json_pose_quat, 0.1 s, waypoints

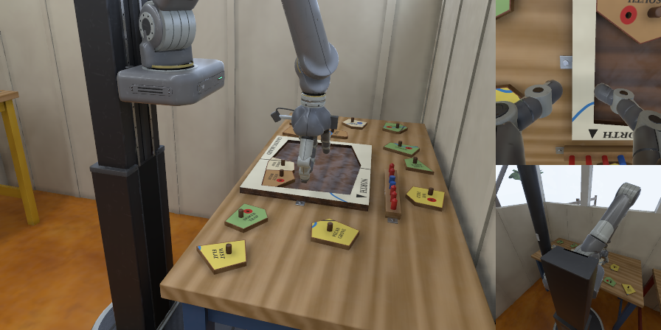R 449 -18 95, -1 2 -100, 3 100 2, 37, tips 0 -31 176, 30 125 157, 0 29 178, -30 124 157. Base. Camera 578 -990 517, -27 88 -39, 96 29 1
{"arm": {"position": [0.449, -0.018, 0.095], "rotation": [0.006, -0.013, -1.000, -0.009], "gripper": 0.037, "thumb": [0.000, -0.031, 0.176], "index": [0.030, 0.125, 0.157], "middle": [0.000, 0.029, 0.178], "ring": [-0.030, 0.124, 0.157]}, "base": [0.000, 0.000, 0.000]}

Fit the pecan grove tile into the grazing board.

{"arm": {"position": [0.472, -0.057, 0.095], "rotation": [0.003, 0.061, -0.998, -0.005], "gripper": 0.044, "thumb": [0.000, -0.034, 0.176], "index": [0.030, 0.124, 0.157], "middle": [0.000, 0.032, 0.178]}}
